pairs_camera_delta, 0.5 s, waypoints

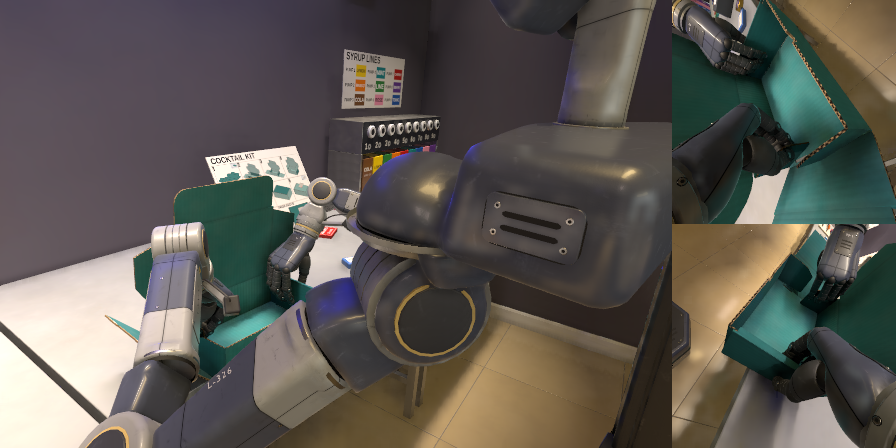R -95 160 935, -2 94 33, -65 24 -72, 9, tips 15 34 124, 21 58 126, 4 58 125, -13 58 122, -28 57 109. L -248 198 769, -45 82 36, -48 11 -87, 0, tips 16 -38 124, 22 -51 126, 4 -50 125, -12 -47 120, -28 -49 110. Base. Camera 1368, 4 -95 -31

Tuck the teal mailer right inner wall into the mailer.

R: position x=+0 y=+0 z=+1 rotation rx=+0.0 ry=+0.1 rz=+0.0 grip=-9 thumb thumb_x=+4 thumb_y=+34 thumb_z=-16 index index_x=-1 index_y=-19 index_z=-8 middle middle_x=+1 middle_y=-9 middle_z=-4 ring ring_x=+1 ring_y=-3 ring_z=-2 little little_x=+1 little_y=-4 little_z=-1 | L: position x=+0 y=+7 z=+2 rotation rx=-0.5 ry=+0.3 rz=-0.5 thumb thumb_x=+4 thumb_y=-34 thumb_z=-18 index index_x=-3 index_y=+21 index_z=-10 middle middle_x=+1 middle_y=+3 middle_z=-2 ring ring_x=+0 ring_y=+2 ring_z=-1 little little_x=+0 little_y=+0 little_z=+0 | base forward=+0 left=+0 turn_left=+0.0
